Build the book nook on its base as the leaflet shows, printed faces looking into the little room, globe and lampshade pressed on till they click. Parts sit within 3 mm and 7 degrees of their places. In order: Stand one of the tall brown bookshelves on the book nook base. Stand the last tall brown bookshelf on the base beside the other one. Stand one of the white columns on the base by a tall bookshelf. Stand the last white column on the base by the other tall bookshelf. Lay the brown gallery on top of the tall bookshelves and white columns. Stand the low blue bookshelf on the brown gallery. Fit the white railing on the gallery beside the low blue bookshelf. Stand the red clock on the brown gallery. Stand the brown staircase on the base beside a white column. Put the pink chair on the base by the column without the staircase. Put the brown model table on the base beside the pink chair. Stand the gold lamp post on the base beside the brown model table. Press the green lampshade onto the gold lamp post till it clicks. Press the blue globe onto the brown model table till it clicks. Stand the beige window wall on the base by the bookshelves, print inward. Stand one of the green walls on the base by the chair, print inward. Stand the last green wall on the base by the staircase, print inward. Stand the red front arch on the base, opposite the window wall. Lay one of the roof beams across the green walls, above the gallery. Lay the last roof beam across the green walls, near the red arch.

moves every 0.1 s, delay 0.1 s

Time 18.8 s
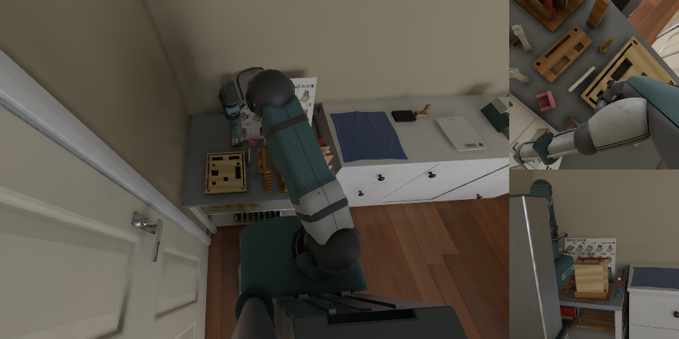C560 R478687410496580559507559420069t562487614i523570600m505572605e508572338 E497561

R491513508t486499505
Rt486500504
Rt485500503
Rt486500503
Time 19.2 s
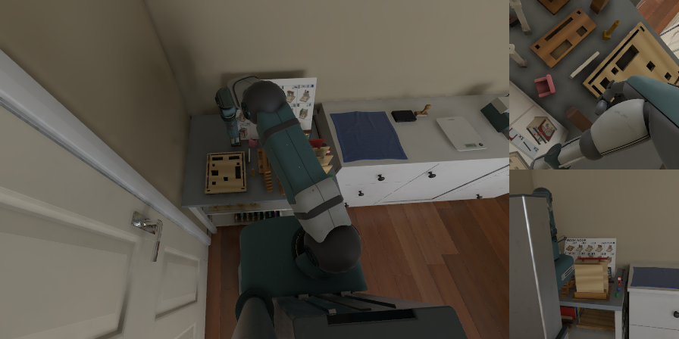C560 R475692413495580560507560420070t544486620i523570600m505572605e505581341 E497561

R500500500500500500500t496506502
Rt487514503
Rt487523505
Rt482528504
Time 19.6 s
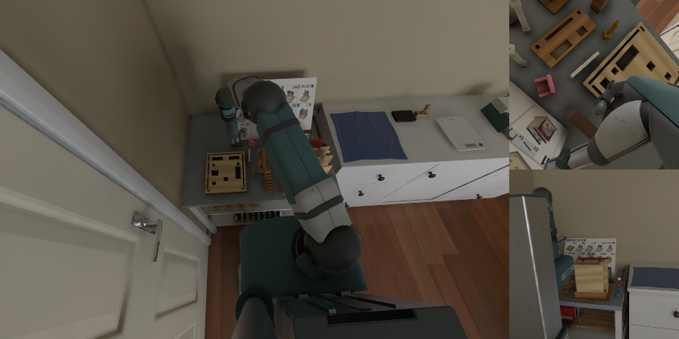C560 R475692413494580560507560420061t531495624i523570600m505572605e505580341 E497561

R501500500t487527501
Rt492521499
Rt497513498
Rt500509498
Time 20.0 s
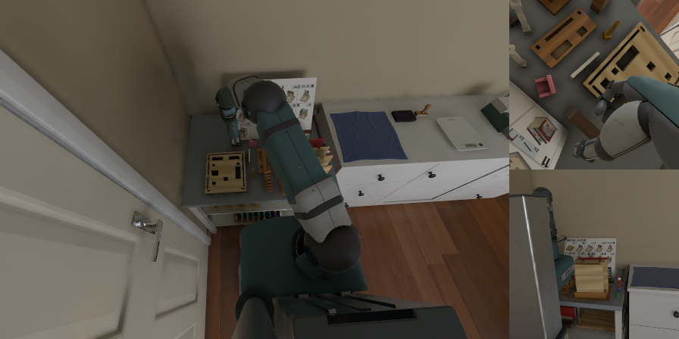C560 R475692413494580560507560420031t515525626i523570600m505572605e505580341 E497561

hold
hold
R499509502500499500500
R499518504500498500500
